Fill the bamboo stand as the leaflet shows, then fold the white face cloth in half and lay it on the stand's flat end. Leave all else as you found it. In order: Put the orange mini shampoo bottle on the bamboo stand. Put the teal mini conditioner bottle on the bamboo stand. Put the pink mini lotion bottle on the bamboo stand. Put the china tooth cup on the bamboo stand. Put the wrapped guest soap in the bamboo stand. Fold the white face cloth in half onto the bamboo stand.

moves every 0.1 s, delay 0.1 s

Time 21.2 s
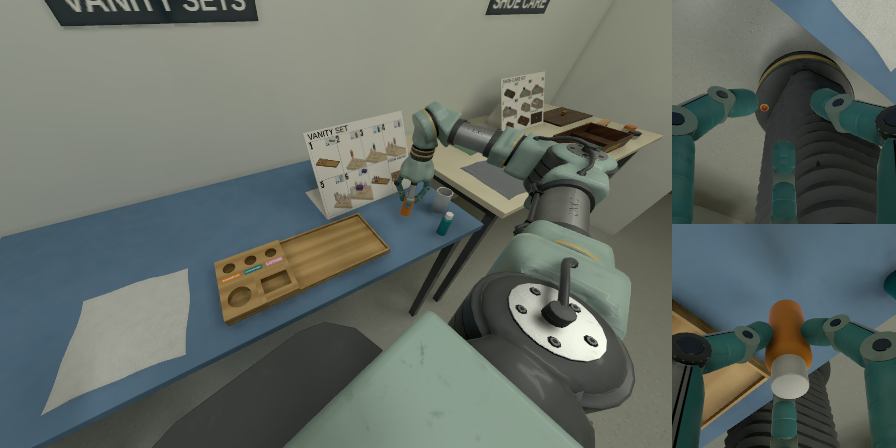C544 R554608389500600500570500428025t500483646i519511646m481511646e600550336 L389588250500600500492500600043t500530647i525485647m474485647e366538184

R435500474500483500500
R435499475500483501500
R435499474499483501500
R435500474499483501500
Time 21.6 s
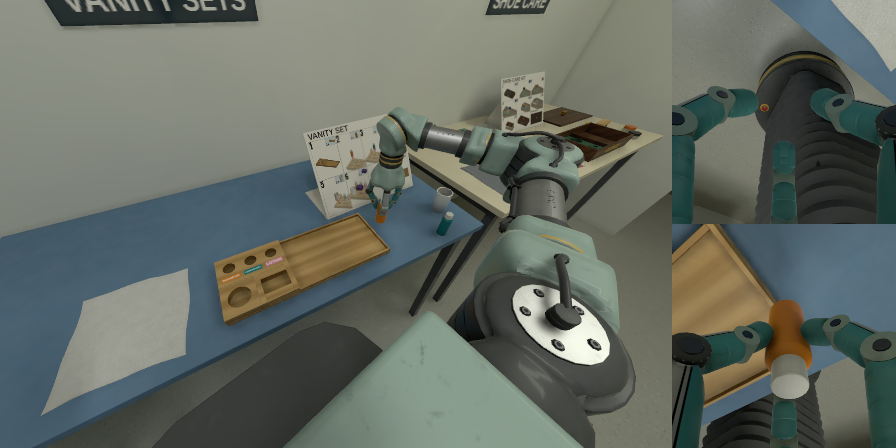C544 R532608381500600500583500444025t500483646i519511646m481511646e592550342 L389588250500600500492500600043t500530647i525485647m474485647e367538184

R435500474500483500500
R435500474500482500500
R435499475500482500500
R435499474500482501500
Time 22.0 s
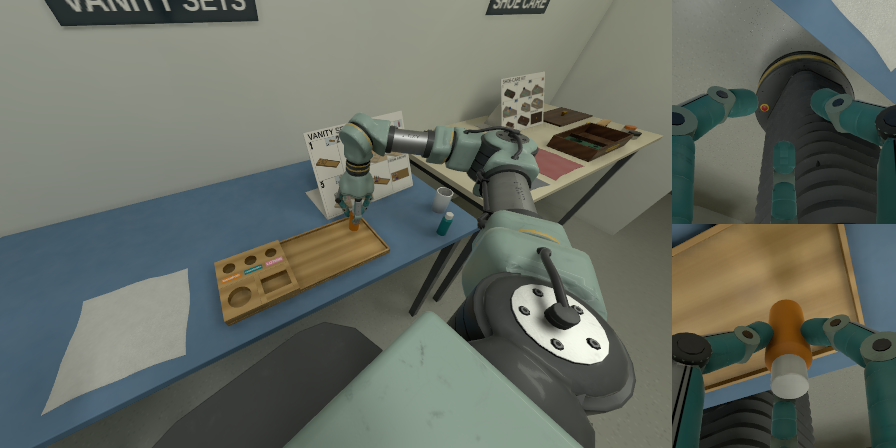C544 R510609372500600500592500461025t500483646i519511646m481511646e577550350 L389588250500600500492500600043t500530647i525485647m474485647e367538184

R435499475500483501500
R435500474500483501500
R435500475500483500500
R435500475500483500500
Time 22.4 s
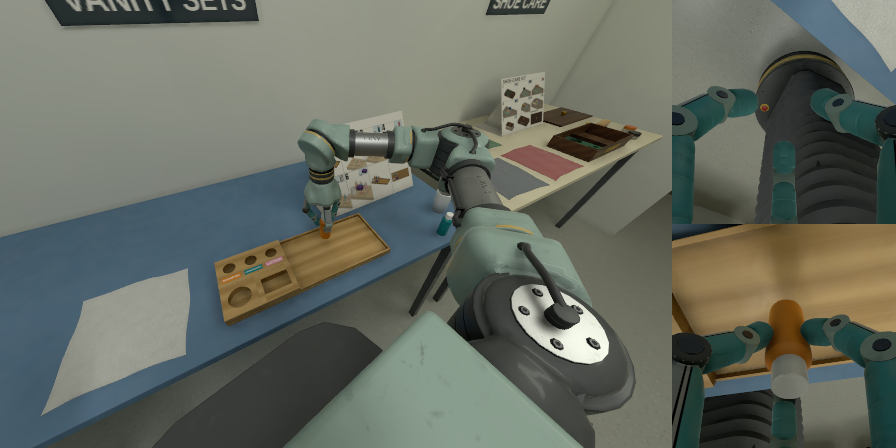C544 R489609364500600500598500481025t500483646i519511646m481511646e559551356 L389588250500600500492500600043t500530647i525485647m474485647e367538184

R436499475500483500500
R436500474500483501500i475487485
R436500474500483501500
R436500475501483501500
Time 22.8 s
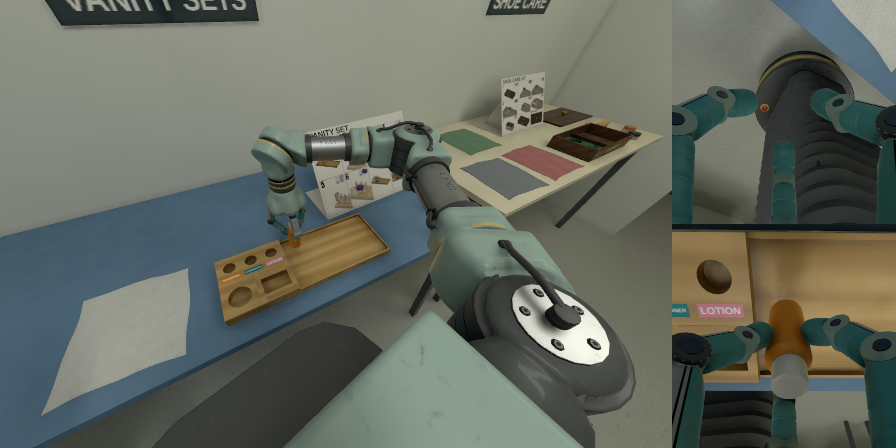C544 R467609355501600500600499501025t500483646i519511646m481511646e537550357 L390588250500600500492500600043t500530647i525485647m474485647e367538184

R436499475501483501500
R436499475501483501500
R438500476500484500500
R442500478500485500500
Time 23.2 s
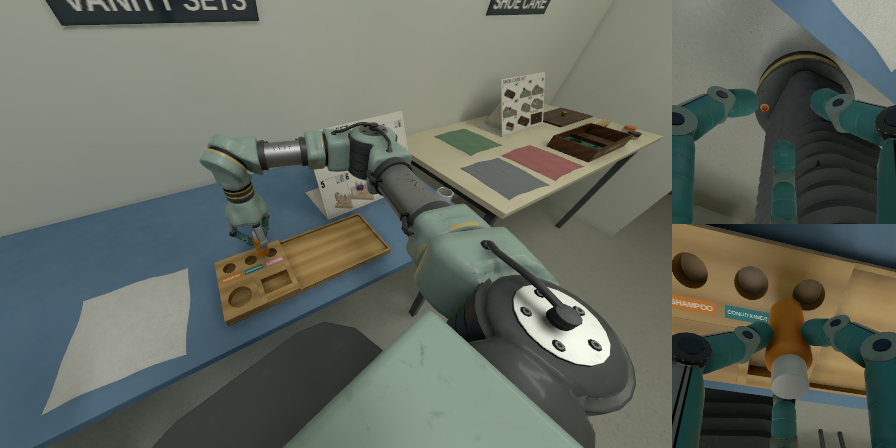C544 R445610347500600500598500521025t500483646i519511646m481511646e516549354 L390588249500600500492500600043t500530647i525485647m474485647e367538184

R452499481500488501500
R465499486500491501500
R479499491
hold
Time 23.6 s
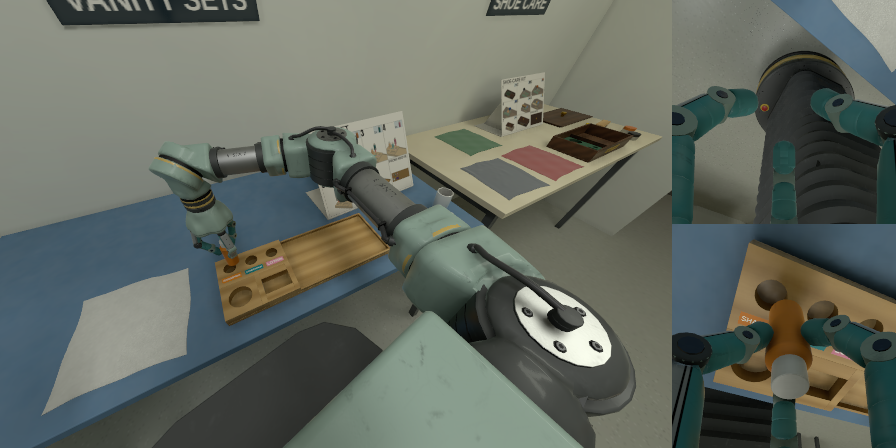C544 R428610340500600500594500535025t500483646i519511646m481511646e498549347 L390588250500600500492500600043t500530647i525485647m474485647e368538184

R497498498500499501500
hold
hold
hold
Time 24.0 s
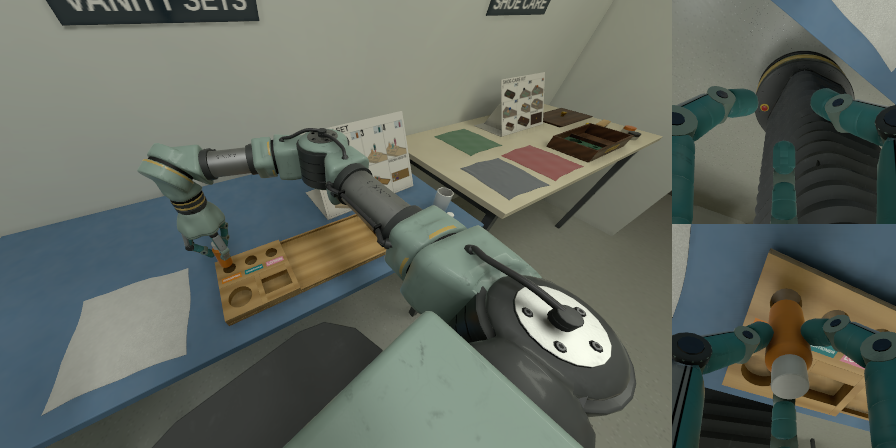C544 R425610339500600500593500537025t500483646i519511646m481511646e496548345 L390588250500600500492500600043t500530647i525485647m474485647e367537184

hold
hold
R503499500
R504499501
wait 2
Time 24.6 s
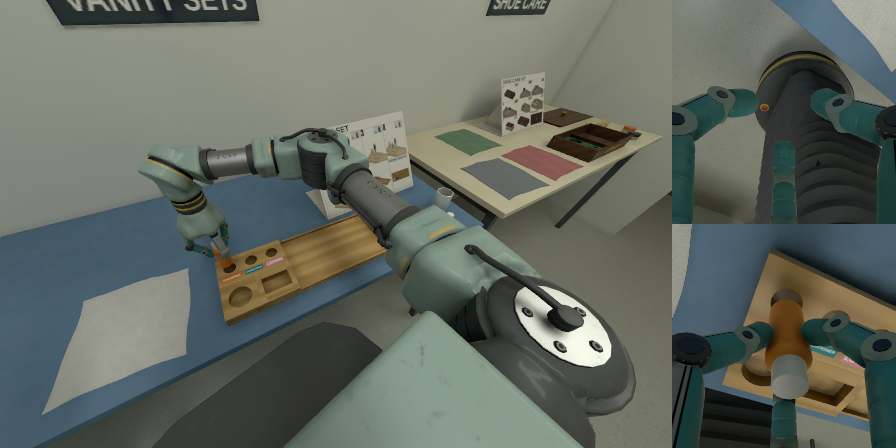C544 R425610339500600500593500537025t500483646i519511646m481511646e496549345 L390588250500600500492500600043t500530647i525485647m474485647e367538184

R502499500
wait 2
R501500500
R501502500500500499500
R501504499
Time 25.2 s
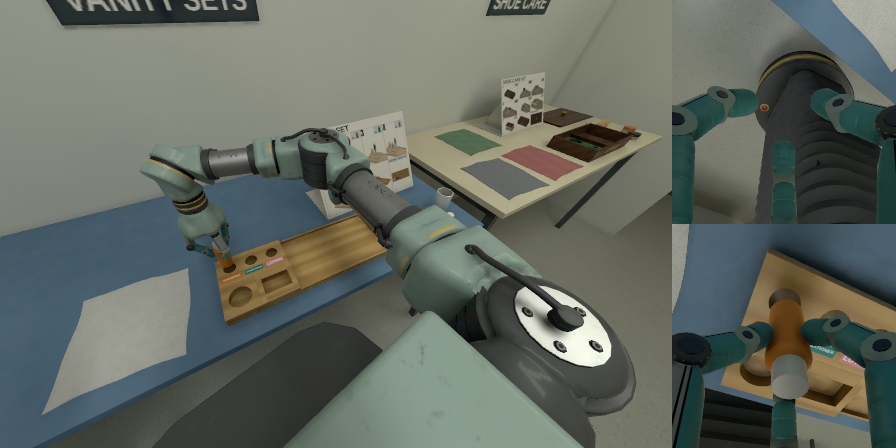C544 R425610339500600500593500537025t500483646i519511646m481511646e496549345 L390588250500600500492500600043t500530647i525485647m474485647e367538184

R500505499500500498500
R500506499
R500506499
R500506500501500499500
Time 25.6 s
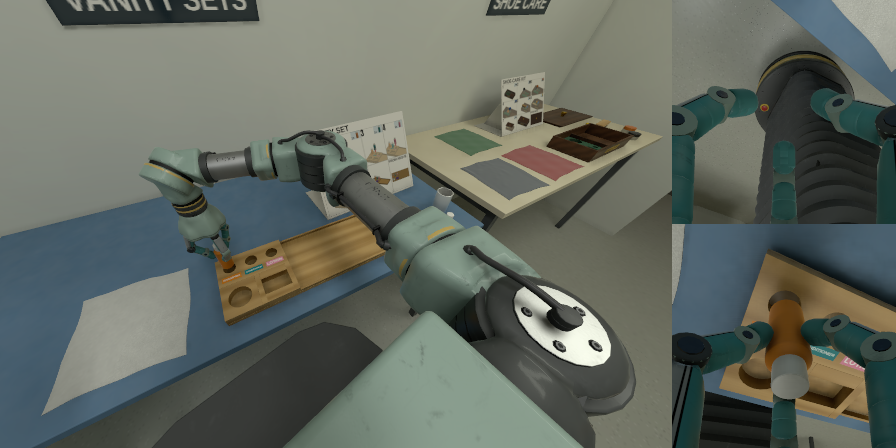C544 R425612339502600500593499537025t500483646i519511646m481511646e495549344 L390588250500600500492500600043t500530647i525485647m474485647e367538184

R500506500
R501506500500500499500i475488486m526486484
R501506499500500499500
R501506499
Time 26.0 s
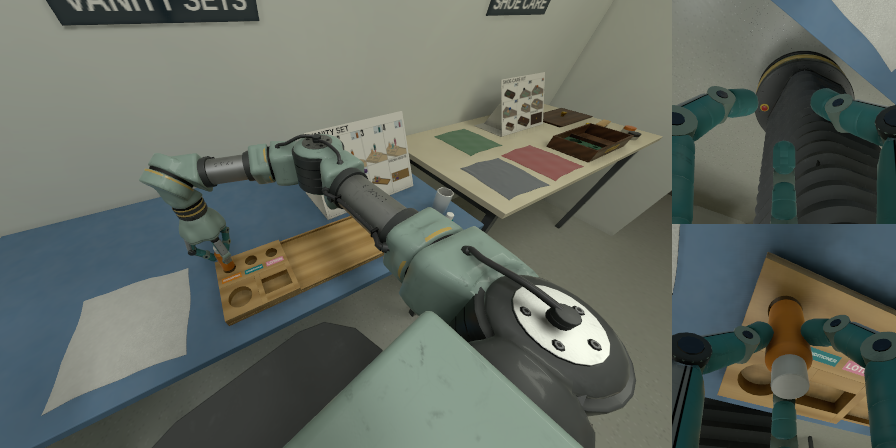C544 R424615339503600500593497537025t500483646i519511646m481511646e494551344 L390588250500600500492500600043t500530647i525485647m474485647e367538184

R501506499
R501506500
R502505500
R502505500500500500500
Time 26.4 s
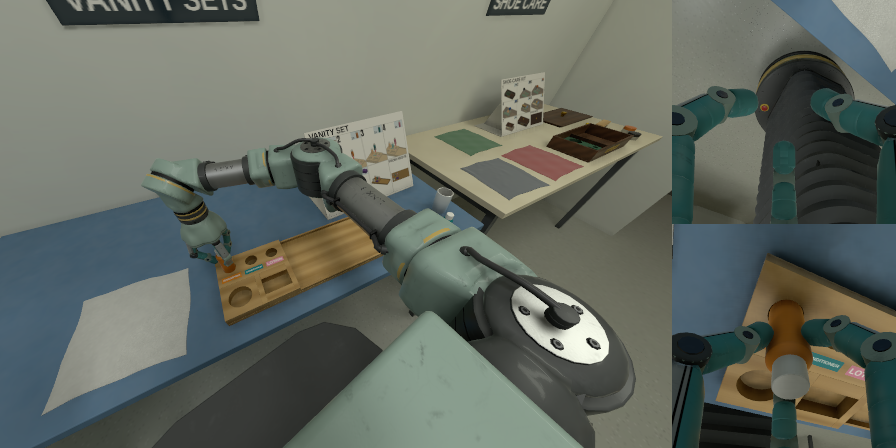C544 R424618339504600500593497537025t500483646i519512646m481512646e493552343 L390588250500600500492500600043t500530647i525485647m474485647e367538184

R502506500
R501506500
R501506499
R501506499
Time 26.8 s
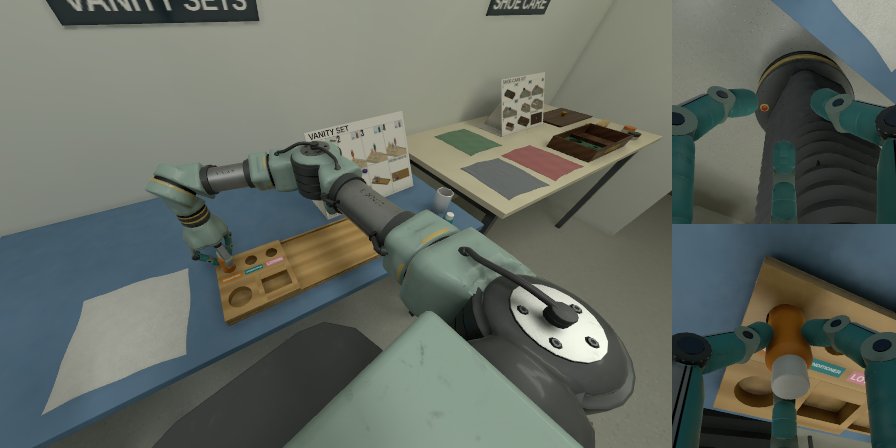C544 R425620339504600500593496537025t500483646i519512646m481512646e493554343 L390588250500600500492500600043t500530647i525485647m474485647e367538184

R502504499
R502502500
hold
hold
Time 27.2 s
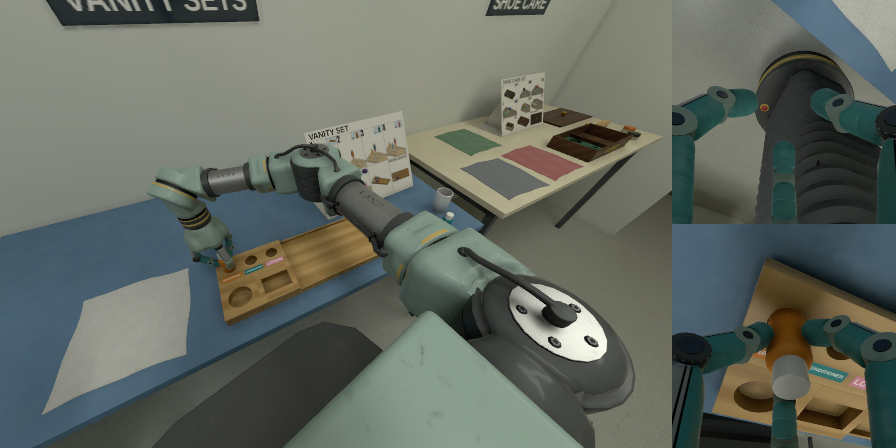C544 R424621339503600500593497537025t500483646i519512646m481512646e493555343 L390588250500600500492500600043t500530647i525485647m474485647e367538184

R502500500t500513494i482491491m519490490
R502499500t500504498i494497498m506497498
Rt500499500i501500500m499500500
Rt500498500i502501500m498501500
Rt500497500i503502500m498501500
Rt500495500i503502500m497502500
Rt500483500i512506500m488507500
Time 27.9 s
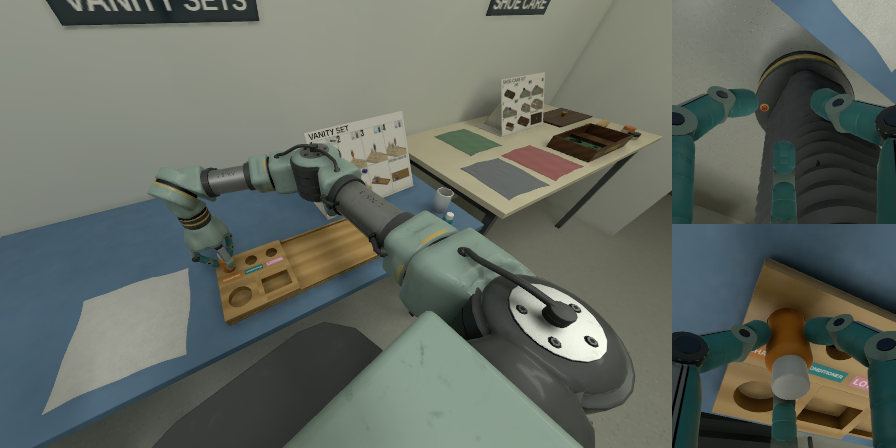C544 R424621339504600500593496537030t500480646i521513646m478513646e493555343 L390588250500600500492500600043t500530647i525485647m474485647e367538184

Ri510505500m489506500
Rt500488500m493504500
hold
R501495499
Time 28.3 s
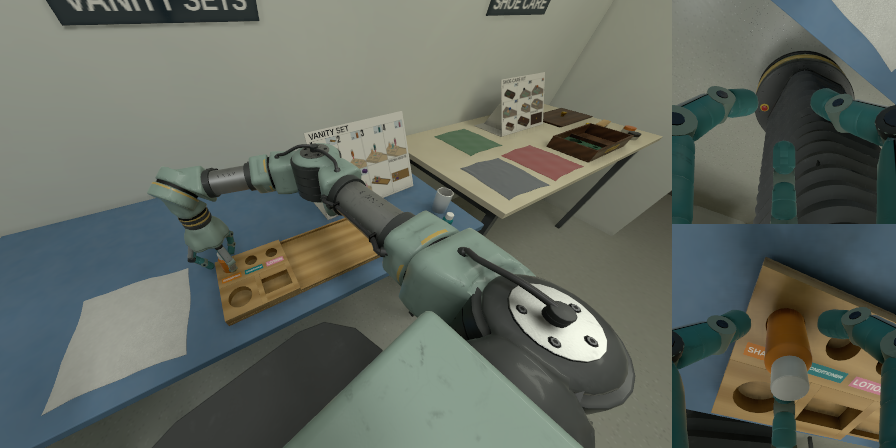C544 R425621339504600500593496537056t500464646i531518646m468519646e493555343 L390588250500600500492500600043t500530647i525485647m474485647e367538184

R501489499
R501477500
R502462500500501500500
R512457502
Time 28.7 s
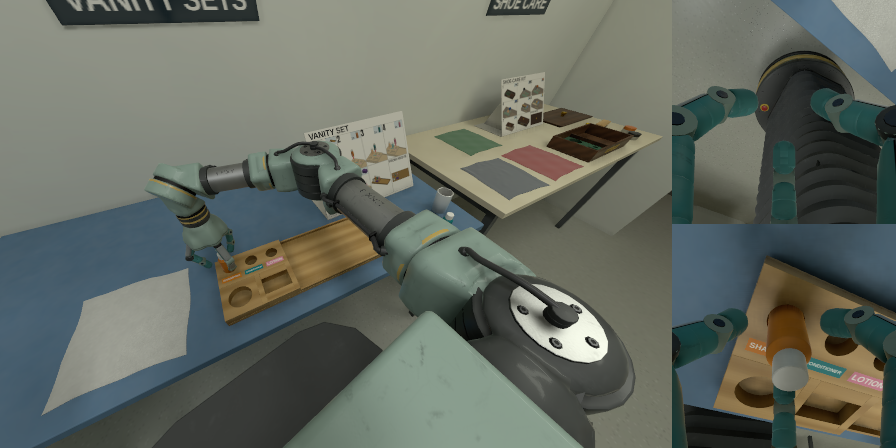C544 R424619339504600500593496537058t500463646i532519646m468519646e493553343 L390588250500600500492500600043t500530647i525485647m474485647e367538184

R529460506500502500500e527481514
R547473511e545490522
R560486515500502501500e555495525
R566494517e562498524
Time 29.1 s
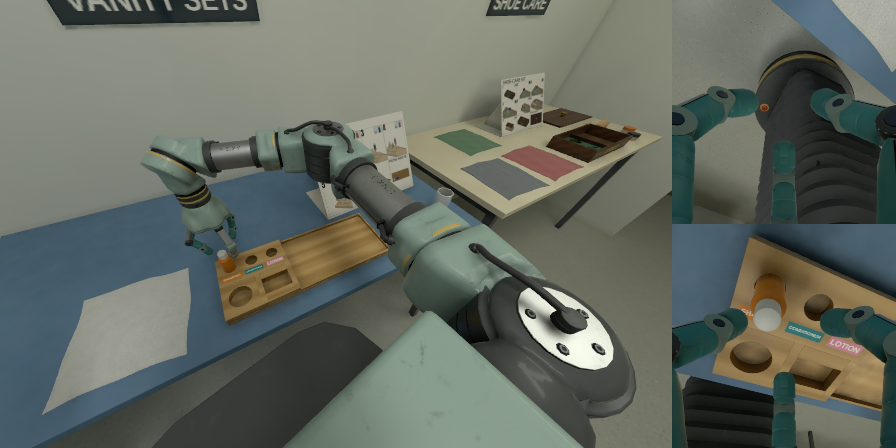C544 R432606341503600501593497536058t500463646i532519646m468519646e500545348 L390588250500600500492500600043t500530647i525485647m474485647e368538184

R568500517
R568500516499501500500
R567501515499502500500
R568501515
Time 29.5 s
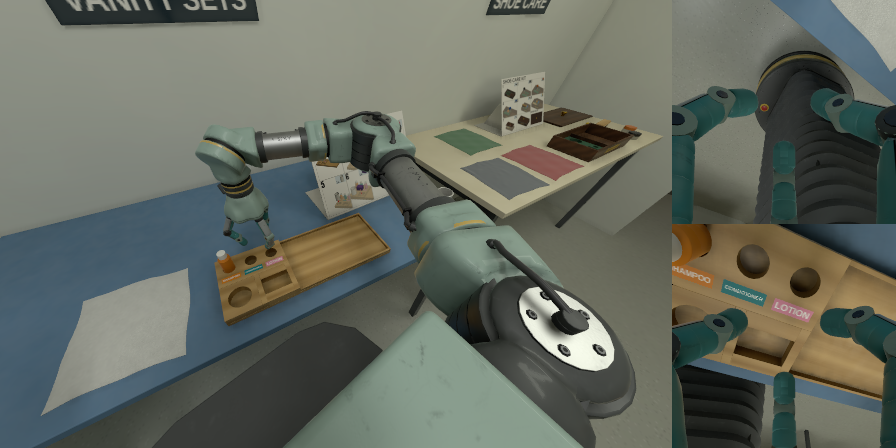C544 R453605347502600501594498535058t500463646i532519646m468519646e522545355 L390588250500600500492500600043t500530647i525485647m474485647e367538184

R568501516
R568501516500502500500
R568501516
R567501516
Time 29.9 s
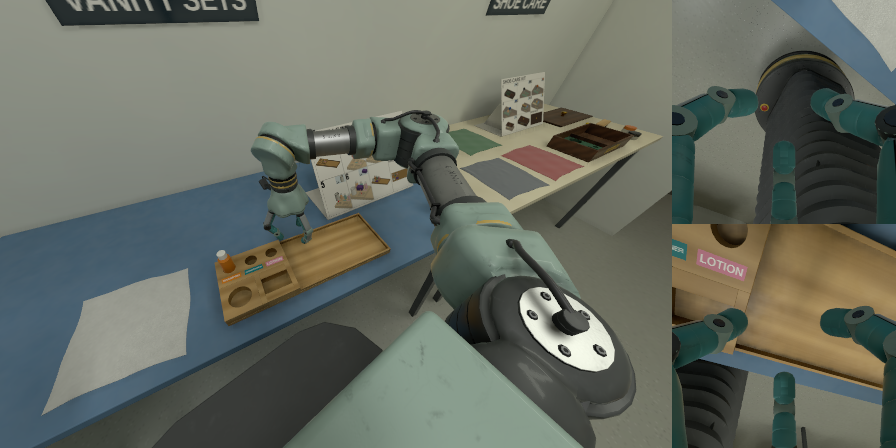C544 R475606353502600500594498533058t500463646i532519646m468519646e545545357 L390588249500600500492500600043t500530647i525485647m474485647e367538184

R567501516500501500500
R567500516
R567500516500502500500
R567500516
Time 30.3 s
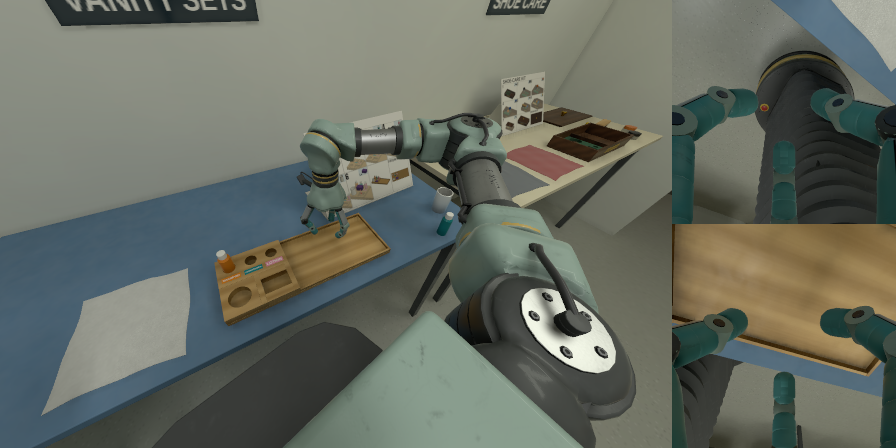C544 R497607359501600500595499531058t500463646i532519646m468519646e567546354 L389588250500600500492500600043t500530647i525485647m474485647e367538184

R567501516500502500500
R567501516
R567501516500502500500
R567501516
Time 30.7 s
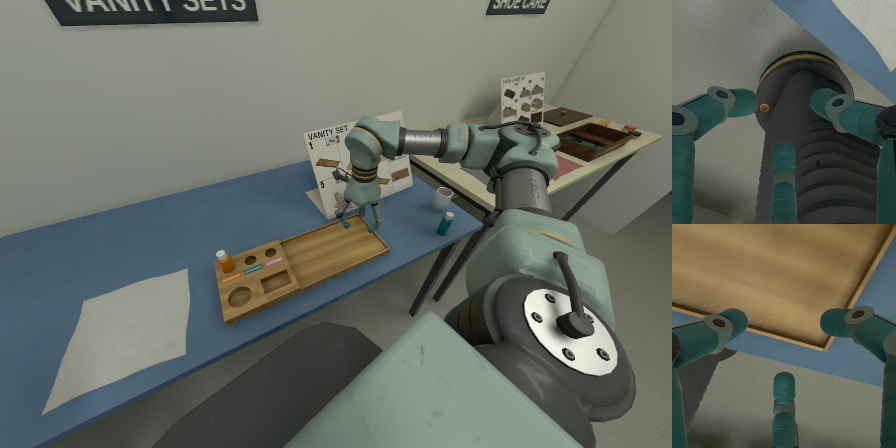C544 R519607365501600500596499529058t500463646i532519646m468519646e587547345 L389588250500600500492500600043t500530647i525485647m474485647e367538184

R567501516
R567501516500501500500
R567500515500502500500
R567500515
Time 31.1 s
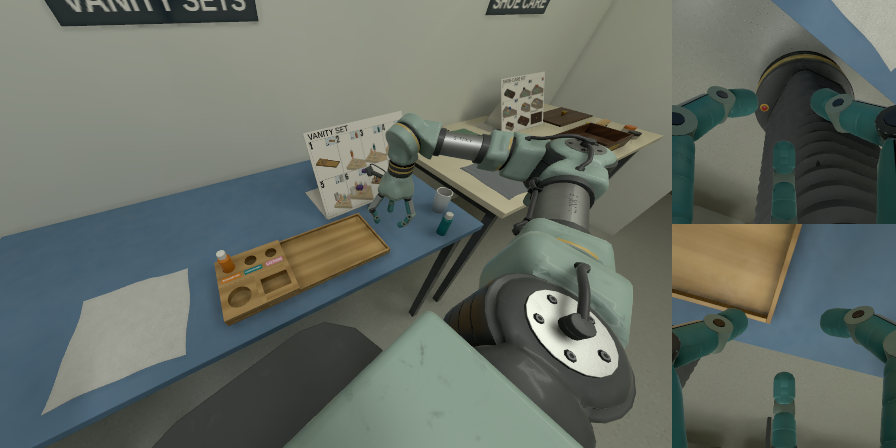C544 R542608371500600500596500528058t500463646i532519646m468519646e602549334 L389588250500600500492500600043t500530647i525485647m474485647e367538184

R567500515
R566500516500501500500
R566500516500502500500
R564501515
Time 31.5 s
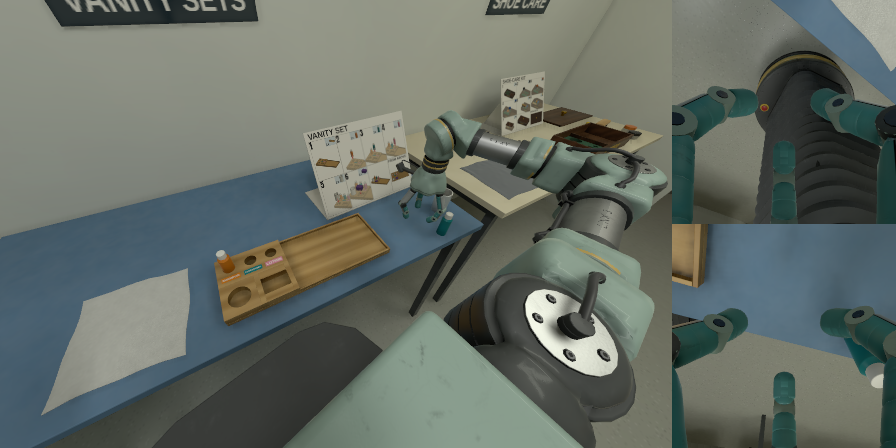C544 R564608377500600500596500527058t500463646i532519646m468519646e611550325 L389588250500600500492500600043t500530647i525485647m474485647e366538184

R559501513
R549500511e506503491
R537499508e503503495
R524498505501501500500e500503497
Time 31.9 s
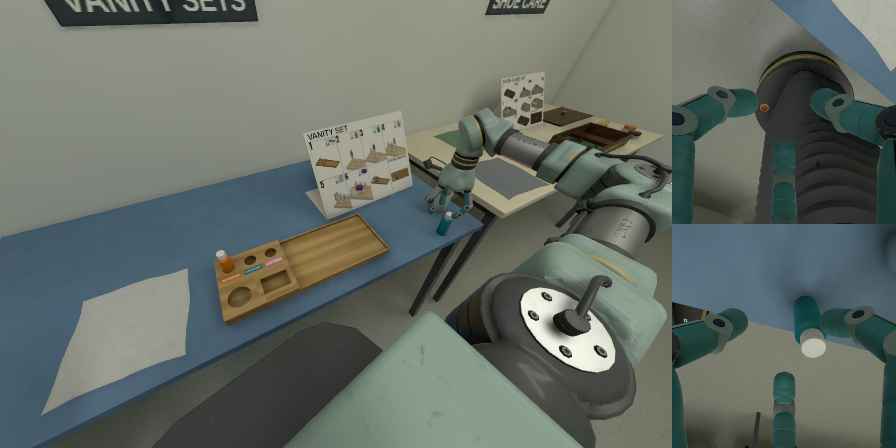C544 R584609382499600499597501525058t500463646i532519646m468519646e615551319 L389588250500600500492500600043t500530647i525485647m474485647e366538184

R512498502
hold
R501499499500500499500
hold
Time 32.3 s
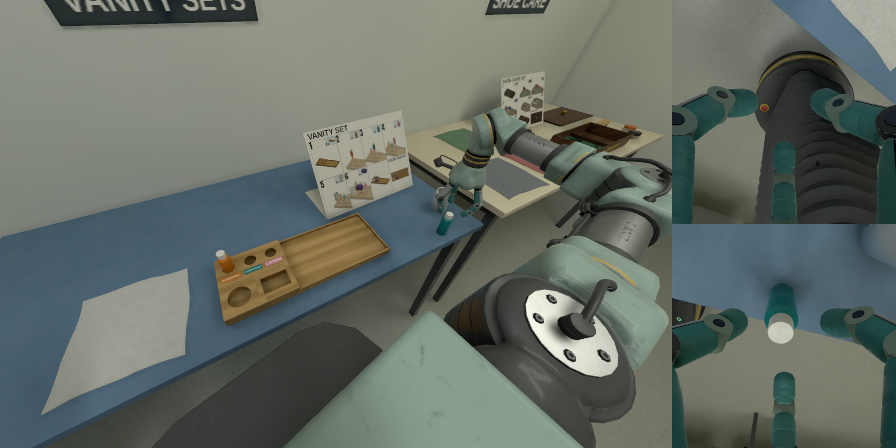C544 R590609384499600500597501524058t500463646i532519646m468519646e616552318 L389588250500600500492500600043t500530647i525485647m474485647e366538184

hold
R499504497t500503500i497498500m503498500
R499512496t500504500m504498500
R499525495m504498500
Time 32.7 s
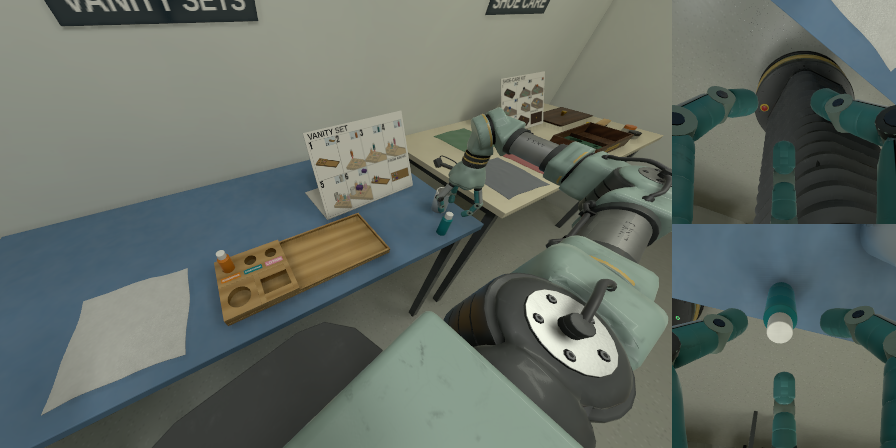C544 R590609384500600500597500524057t500463646i532518646m469518646e616552318 L389588250500600500492500600043t500530647i525485647m474485647e366538184

R500533496t500504500i497498500m504498500
R500533497t500504500i497498500m504498500
R500525498m503497500
R499514498t500504501i497498501m503497501
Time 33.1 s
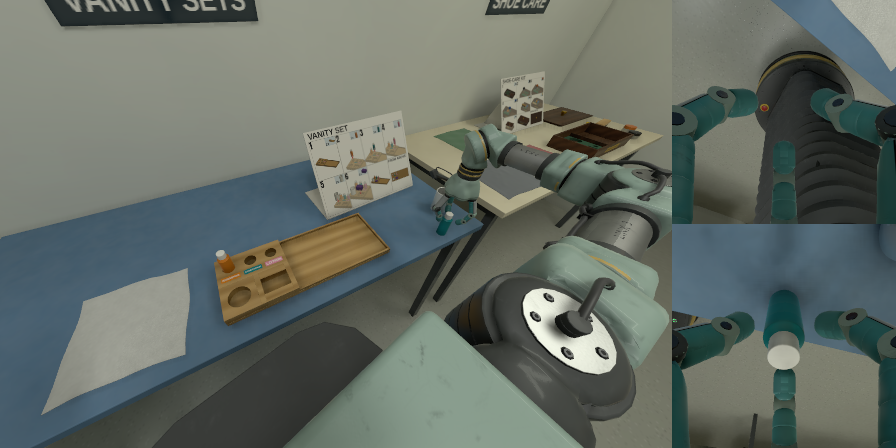C544 R590619383500600499597500524047t500469646i528516646m473516646e616552318 L389588250500600500492500600043t500530647i525485647m474485647e366538184

R500506498501500500500t500504501i497498501m503498501
Rt500504500i497498500m504498500
Rt500506500i495498500m505497500
Rt500506500i495498500m505497500
